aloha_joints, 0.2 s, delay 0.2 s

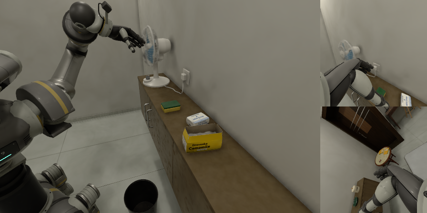R joints 32 60 72 134 -87 88 -58, 491 -380 304, 68 74 -2, 66 -61 -43, 81, tips 13 -10 103, 18 89 104, 3 90 105, -11 90 102, -24 88 86. L joints 90 128 -6 130 -96 103 -57, 415 473 356, 65 22 -73, 20 -97 -12, 81, tips 13 10 103, 18 -89 104, 3 -89 105, -11 -90 102, -24 -88 86. Torso joints 117. Camera 790 -53 457, -41 76 -51, 89 46 -3
[1.570, 2.233, -0.099, 2.261, -1.680, 1.792, -0.996, 1.00, 0.013, 0.010, 0.103, 0.018, -0.089, 0.104, 0.003, -0.089, 0.105, -0.011, -0.090, 0.102, -0.024, -0.088, 0.086, 0.562, 1.055, 1.254, 2.332, -1.512, 1.531, -1.016, 1.00, 0.013, -0.010, 0.103, 0.018, 0.089, 0.104, 0.003, 0.090, 0.105, -0.011, 0.090, 0.102, -0.024, 0.088, 0.086, 0.117]

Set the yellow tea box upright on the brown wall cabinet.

[1.573, 2.255, -0.138, 2.269, -1.646, 1.726, -0.855, 1.00, 0.013, 0.010, 0.103, 0.018, -0.089, 0.104, 0.003, -0.089, 0.105, -0.011, -0.090, 0.102, -0.024, -0.088, 0.086, 0.564, 1.059, 1.255, 2.331, -1.511, 1.530, -1.015, 1.00, 0.013, -0.010, 0.103, 0.018, 0.089, 0.104, 0.003, 0.090, 0.105, -0.011, 0.090, 0.102, -0.024, 0.088, 0.086, 0.116]
